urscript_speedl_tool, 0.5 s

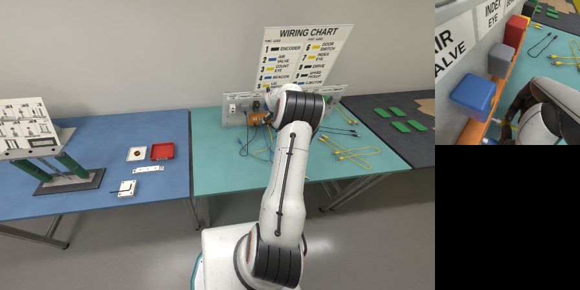R 327 704 786, -32 91 28, 95 30 10, 0, tips 25 51 155, 26 80 157, 9 62 95, -14 59 84, -30 57 76. Base. Head -8 49. Camera 1594, 0 75 66, 100 0 0

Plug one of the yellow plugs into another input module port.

speedl(in_tool([0.006, 0.001, 0.002, 0.00, 0.00, 0.00]), a=5)
rq_move(255)
set_thumb([0.000, 0.000, 0.000])
set_index([0.000, 0.000, 0.000])
set_middle([0.000, 0.000, 0.000])
set_ring([0.000, 0.000, 0.000])
set_little([0.000, 0.000, 0.000])
set_base([0.000, 0.000, 0.000])
set_head([0.00, 0.00])
